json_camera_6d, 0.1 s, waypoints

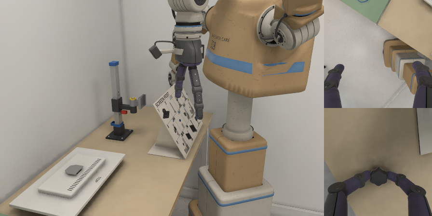R 85 21 1777, 2 93 35, -60 29 -74, 25, tips 0 -20 145, 0 22 146. L 61 -15 651, 3 93 36, -25 -34 91, 126, tips 0 75 146, 0 -74 147. Base. Camera 1447, -3 -93 -36
{"right": {"position": [0.085, 0.021, 1.777], "rotation": [0.797, 0.199, -0.570, -0.604, 0.294, -0.741], "gripper": 0.025, "thumb": [0.000, -0.020, 0.145], "index": [0.000, 0.022, 0.146]}, "left": {"position": [0.061, -0.015, 0.651], "rotation": [-0.967, 0.116, -0.225, -0.252, -0.342, 0.906], "gripper": 0.126, "thumb": [0.000, 0.075, 0.146], "index": [0.000, -0.074, 0.147]}, "base": [0.000, 0.000, 0.000]}

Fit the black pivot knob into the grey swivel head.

{"right": {"position": [0.084, 0.020, 1.777], "rotation": [0.801, 0.196, -0.566, -0.598, 0.297, -0.744], "gripper": 0.011, "thumb": [0.000, 0.010, 0.130], "index": [0.000, -0.022, 0.121]}, "left": {"position": [0.061, -0.014, 0.651], "rotation": [-0.967, 0.115, -0.225, -0.252, -0.343, 0.905], "gripper": 0.126, "thumb": [0.000, 0.075, 0.146], "index": [0.000, -0.074, 0.147]}, "base": [0.000, 0.000, -0.001]}
